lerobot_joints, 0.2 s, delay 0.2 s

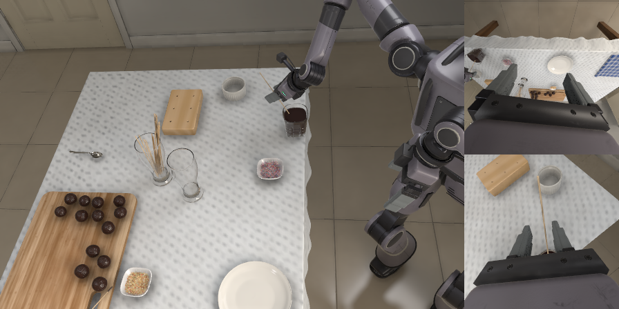R joints 38 118 -75 133 -144 66 122, 229 -601 901, 17 -66 -73, -97 -26 0, 41. L joints 117 15 -82 96 -72 84 -150, 390 -29 1147, 20 -28 -94, 82 57 0, 94. Torso joints 360. Camera 908 230 1968, -31 -54 -78, -77 62 -12
{"right_j1.pos": 37.5, "right_j2.pos": 117.8, "right_j3.pos": -75.5, "right_j4.pos": 132.9, "right_j5.pos": -144.3, "right_j6.pos": 65.5, "right_j7.pos": 122.3, "right_grip.pos": 44, "left_j1.pos": 117.1, "left_j2.pos": 14.7, "left_j3.pos": -81.8, "left_j4.pos": 95.5, "left_j5.pos": -72.1, "left_j6.pos": 84.0, "left_j7.pos": -150.4, "left_grip.pos": 100, "t1.pos": 360.0}

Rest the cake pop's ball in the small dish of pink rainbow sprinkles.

{"right_j1.pos": 37.8, "right_j2.pos": 118.6, "right_j3.pos": -74.6, "right_j4.pos": 134.1, "right_j5.pos": -143.3, "right_j6.pos": 66.3, "right_j7.pos": 121.9, "right_grip.pos": 44, "left_j1.pos": 117.1, "left_j2.pos": 14.7, "left_j3.pos": -81.8, "left_j4.pos": 95.5, "left_j5.pos": -72.1, "left_j6.pos": 84.0, "left_j7.pos": -150.4, "left_grip.pos": 100, "t1.pos": 360.0}
